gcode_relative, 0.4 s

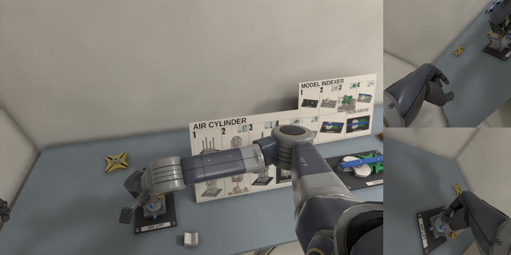R 420 33 126, -1 0 -100, 79 61 -1, 0, tips 9 41 122, 20 34 117, 7 44 64, -10 41 57, -22 40 52. L 396 333 233, 1 0 -100, -94 34 -1, 12, tips 15 -28 124, 15 -66 125, 7 -44 74, -10 -40 66, -21 -39 60. Base. Head -18 42. Camera 110 -26 673, 71 -23 -67, -31 -95 0

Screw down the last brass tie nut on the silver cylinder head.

T1 G91 G1 X-0.4 Y-0.2 Z-0.1 A-0.2 B0.1 C-4.8 S0.0
T1 M100 (ring) -0.4 1.6 -1.4
T1 M100 (little) -0.4 1.0 -0.7
T2 G91 G1 X0.0 Y0.0 Z0.0 A0.0 B0.0 C0.0 S11.1
